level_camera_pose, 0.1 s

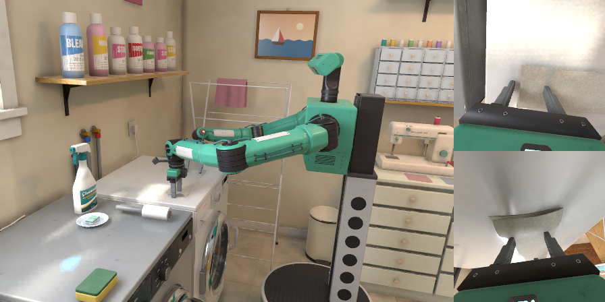R -152 585 1683, -10 81 -58, 99 1 -15, 62. L -200 589 1394, 0 100 3, 20 -3 98, 61. Camera 603, 1 27 96, 100 -4 0
R462646671490581442599501485062 L450647599500600503520497598061

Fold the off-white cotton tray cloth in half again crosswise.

R463646677491581442599501485062 L450648598501600503520497598061
